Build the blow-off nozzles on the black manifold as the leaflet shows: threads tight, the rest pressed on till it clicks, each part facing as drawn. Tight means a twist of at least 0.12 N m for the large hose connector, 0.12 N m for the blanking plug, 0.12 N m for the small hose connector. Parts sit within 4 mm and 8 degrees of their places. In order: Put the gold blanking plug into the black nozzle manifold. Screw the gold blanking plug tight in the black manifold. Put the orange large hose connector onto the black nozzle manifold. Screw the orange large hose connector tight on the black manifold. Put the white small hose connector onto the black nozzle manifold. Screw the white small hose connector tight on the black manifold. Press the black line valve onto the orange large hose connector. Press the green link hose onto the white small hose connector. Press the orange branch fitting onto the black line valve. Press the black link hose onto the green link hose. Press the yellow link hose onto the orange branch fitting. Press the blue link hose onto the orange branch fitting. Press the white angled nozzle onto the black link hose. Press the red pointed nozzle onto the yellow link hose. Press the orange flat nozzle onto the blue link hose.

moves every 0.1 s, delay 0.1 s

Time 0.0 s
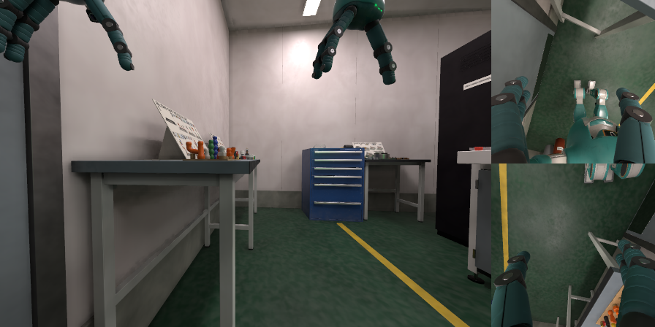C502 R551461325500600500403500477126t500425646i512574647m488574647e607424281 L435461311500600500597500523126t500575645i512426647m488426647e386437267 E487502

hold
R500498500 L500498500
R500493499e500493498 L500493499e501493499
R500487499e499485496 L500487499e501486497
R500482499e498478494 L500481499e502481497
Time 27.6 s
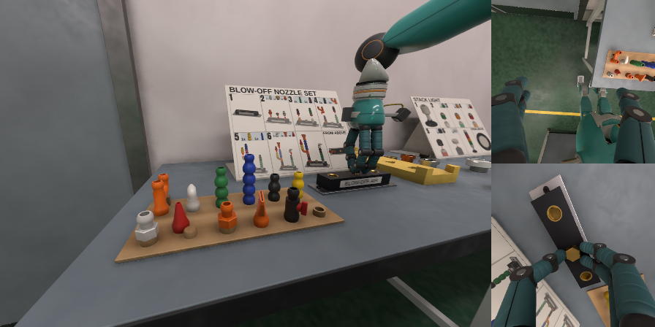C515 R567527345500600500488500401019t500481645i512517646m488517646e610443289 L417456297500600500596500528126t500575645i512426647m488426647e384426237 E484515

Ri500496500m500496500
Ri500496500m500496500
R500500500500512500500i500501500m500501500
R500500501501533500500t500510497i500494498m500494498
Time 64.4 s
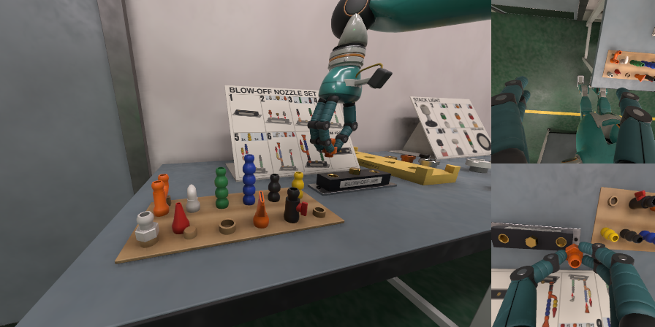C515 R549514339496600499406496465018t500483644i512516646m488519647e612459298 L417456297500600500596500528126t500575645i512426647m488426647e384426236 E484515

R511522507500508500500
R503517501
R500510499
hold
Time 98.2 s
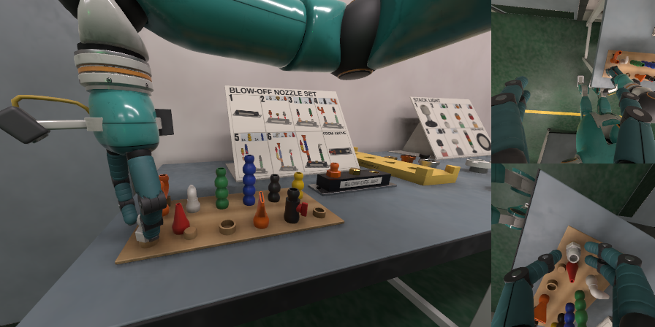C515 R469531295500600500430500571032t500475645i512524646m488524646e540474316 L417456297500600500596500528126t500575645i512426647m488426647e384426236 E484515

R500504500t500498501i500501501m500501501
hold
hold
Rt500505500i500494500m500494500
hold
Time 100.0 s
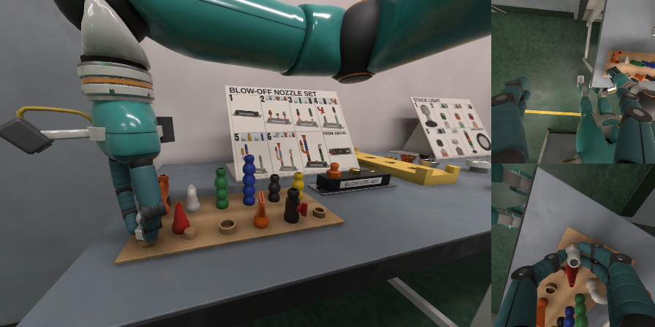C515 R469531295500600500430500571014t500484645i512514646m488515646e540475316 L417456297500600500596500528126t500575645i512426647m488426647e384426236 E484515

R499459500e498474500
R503454502499497500500e502471500
R510454506499491500500
R521464511499485500500
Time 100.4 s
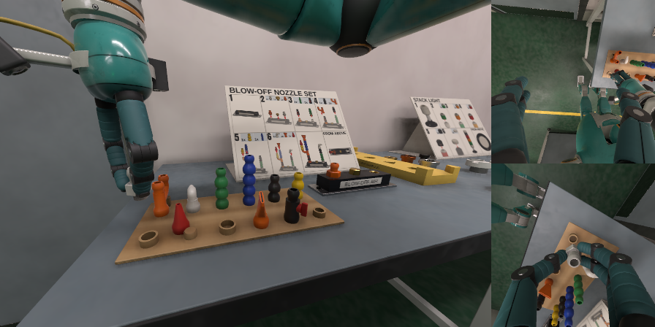C515 R469515295500600500428500570014t500484645i512514646m488515646e541464316 L417456297500600500596500528126t500575645i512426647m488426647e384426236 E484515

R535480516500480500500
R544494520500477500500
R547502521499476500500
R547505522499476500500
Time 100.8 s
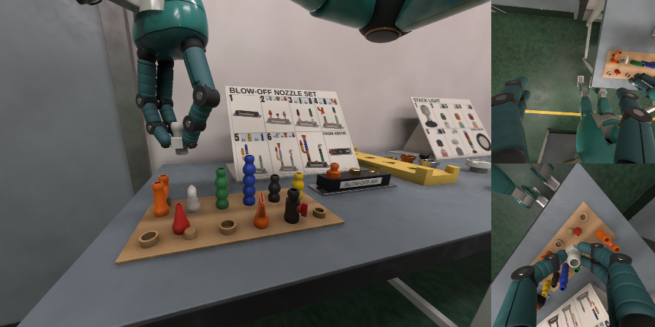C515 R483505302499600500412500547014t500484645i512514646m488515646e555461318 L417456297500600500596500528126t500575645i512426647m488426647e384426236 E484515

R547506522499476500500
R547507522500476500500
R547508522500476500500
R546508522500476500500e544502486
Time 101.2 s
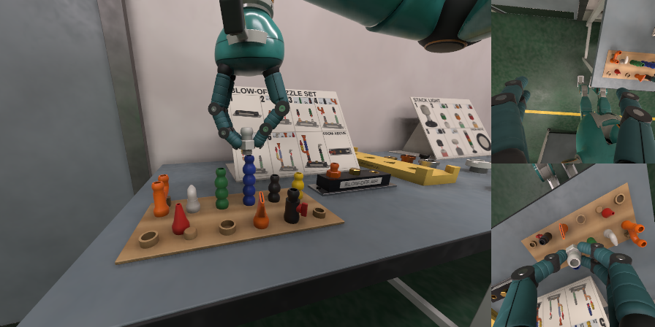C515 R504507312499600499401499512014t500484644i512514646m488515646e578465316 L417456297500600500596500528126t500575645i512426647m488426647e384426236 E484515

R545506523500476500500e543498483
R546506522499476500500
R547506521499476500500
R547508521500476500500
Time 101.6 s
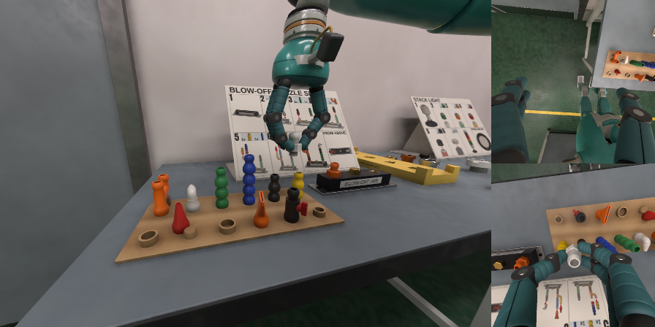C515 R525510322499600497403498476014t500484644i512514646m488515646e597465309 L417456297500600500596500528126t500575645i512426647m488426647e384426236 E484515

R546507522500476500500
R545507521500475500500
R545507521500476501500
R546508522500476501500
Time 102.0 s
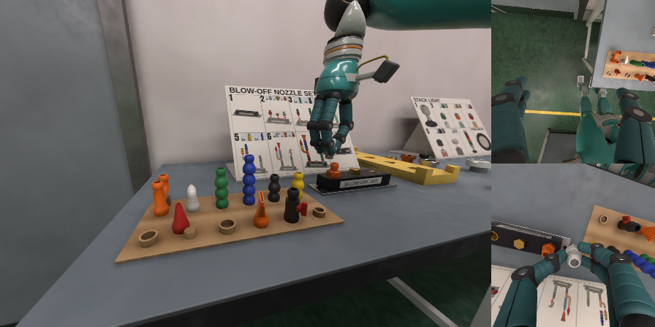C515 R545513331499600496418497442013t500484644i512514646m488515646e611464299 L417456297500600500596500528126t500575645i512426647m488426647e384426236 E484515

R546508522500476501500
R546508522500476501500e514492484
R545508521500476501500
R541507519501478500500
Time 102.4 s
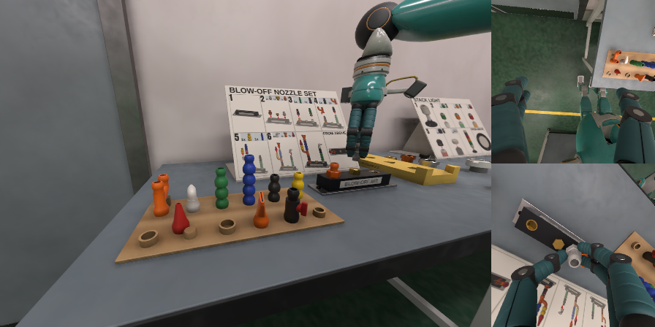C515 R565517341498600495444495417013t500484644i512514646m488515646e620462291 L417456297500600500596500528126t500575645i512426647m488426647e384426236 E484515

R535506517501481500500
R525507513500486500500
R514511508500491500500
R506511503500495500500
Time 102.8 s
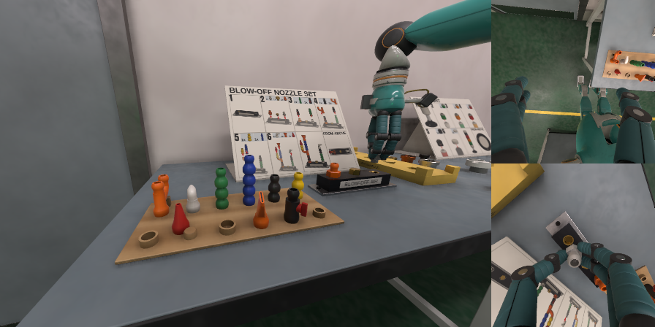C515 R581520348499600495469495405013t500484644i512514646m488515646e622461288 L417456297500600500596500528126t500575645i512426647m488426647e384426236 E484515

hold
hold
hold
R500501500501500500500
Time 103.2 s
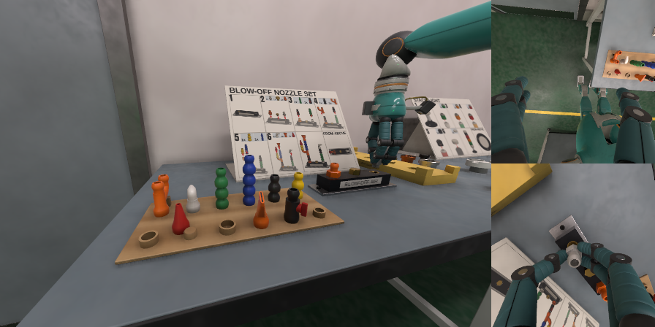C515 R582523349499600495473495404013t500484644i512514646m488515646e622462288 L417456297500600500596500528126t500575645i512426647m488426647e384426236 E484515

R500504500
R500505500501500500500
R500506500501500500500
R500505500501500500500
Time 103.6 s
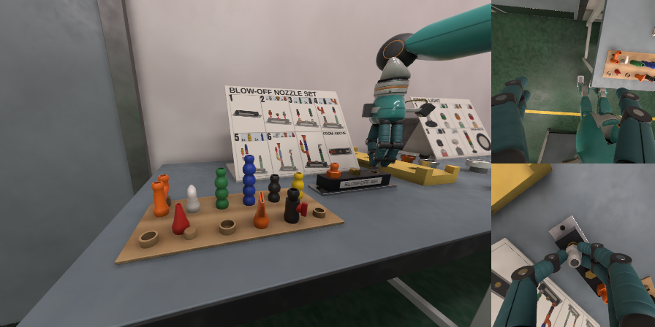C515 R582524349499600496473496404013t500484644i512514646m488515646e622462288 L417456297500600500596500528126t500575645i512426647m488426647e384426236 E484515

R500505500
R500505500
R500505500
R500504500
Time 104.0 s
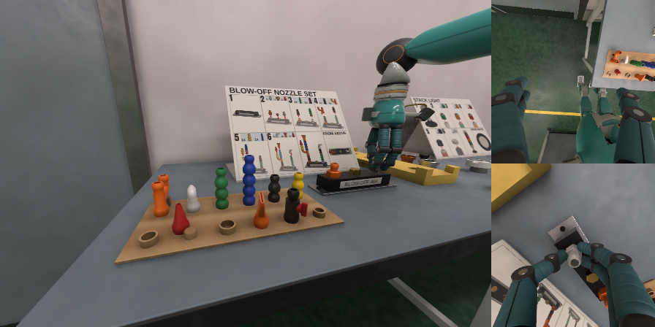C515 R582527349499600497473497404013t500484644i512514646m488515646e623463288 L417456297500600500596500528126t500575645i512426647m488426647e384426236 E484515

R500505500
R500506500
R500507500
R500500500
hold
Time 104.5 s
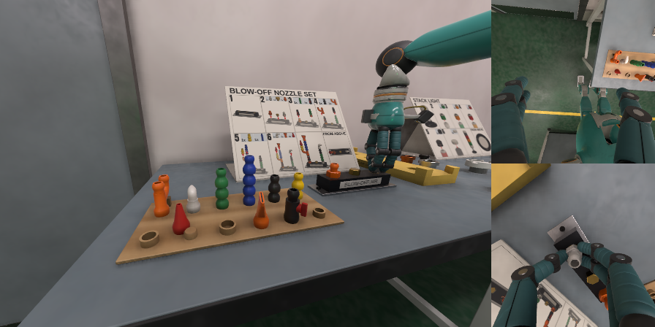C515 R582527350499600497473497404013t500484644i512514646m488515646e623463288 L417456297500600500596500528126t500575645i512426647m488426647e384426236 E484515

hold
hold
hold
hold
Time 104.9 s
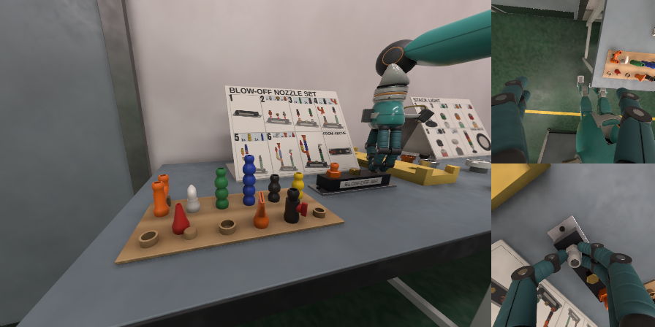C515 R582527349499600497473497404013t500484644i512514646m488515646e623463288 L417456297500600500596500528126t500575645i512426647m488426647e384426236 E484515

R500501500500508500500
R500501500500518500500
R500502500500532500500
R500502500500544500500
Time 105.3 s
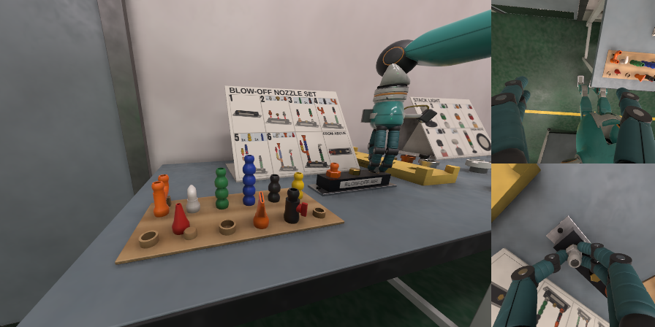C515 R582527349498600497456497410013t500484644i512514646m488515646e623463288 L417456297500600500596500528126t500575645i512426647m488426647e384426236 E484515

R500501500500550500500
R500501500500551500500
R500501500500551500500
R500501500500551500500
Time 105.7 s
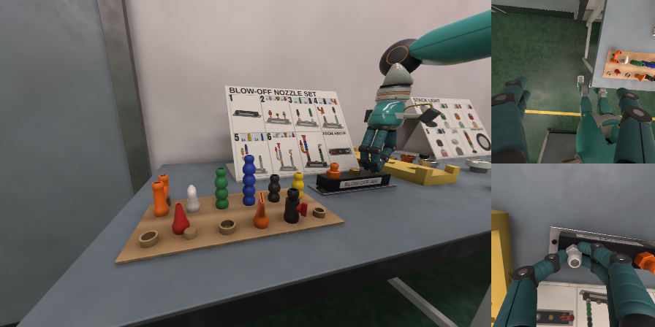C515 R582527349497600499407497464013t500484644i512514646m488515646e624463287 L417456297500600500596500528126t500575645i512426647m488426647e384426236 E484515

R500501501500551500500e501495499
R500501501500552500500
R500501501501552500500
R500501501500551499500
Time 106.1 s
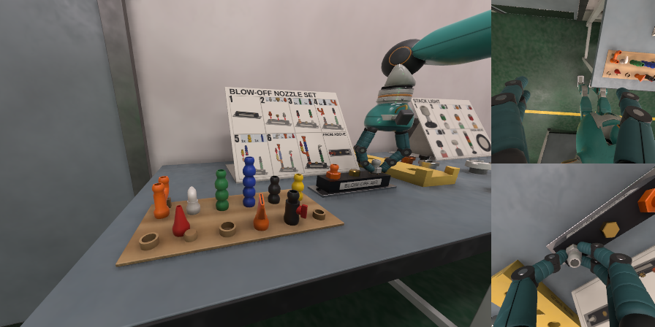C515 R582528349497600501408497540013t500484644i512514646m488515646e624462286 L417457297500600500596500528126t500575645i512426647m488426647e384426236 E484515

R500501502500551500500
R500501502500551500500
R500501502500551500500
R500501502500552500500
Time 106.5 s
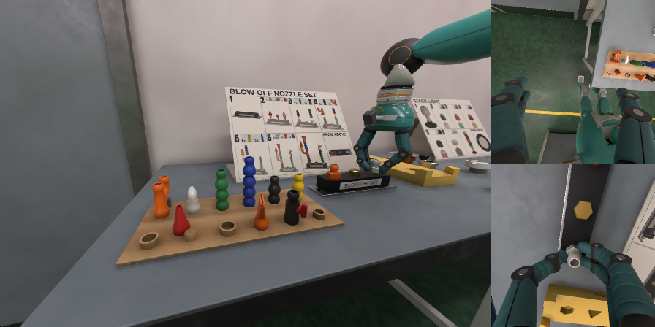C515 R582528349499600503462497592013t500484644i512514646m488514646e624462285 L417457297500600500596500528126t500575645i512426647m488426647e384427236 E484515

R500501502500552500500e499499503
R501501502500551499500
R501501502500551499500
R501501502501552500500
